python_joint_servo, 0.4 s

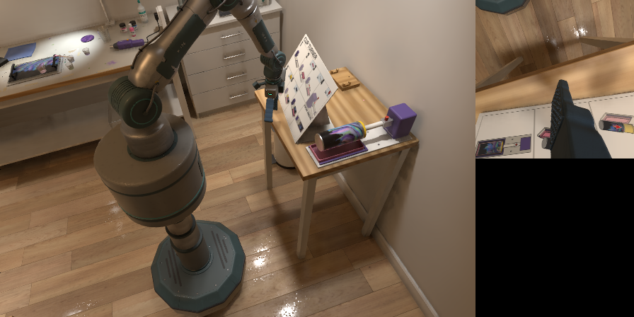R joints -18 52 101 2 26 53, 556 174 928, 0 1 -100, 60 80 1, 88. Torso joints 353. Base. Camera 124 -820 1843, 15 64 -75, 94 -34 -10
arm.servo_j([-0.314, 0.913, 1.765, 0.028, 0.452, 0.932])
arm.gripper.move(0.088)
torso.move(0.353)
base.move(0.000, 0.000, 0.000)

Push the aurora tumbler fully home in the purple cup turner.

arm.servo_j([-0.348, 0.995, 1.653, 0.012, 0.485, 0.672])
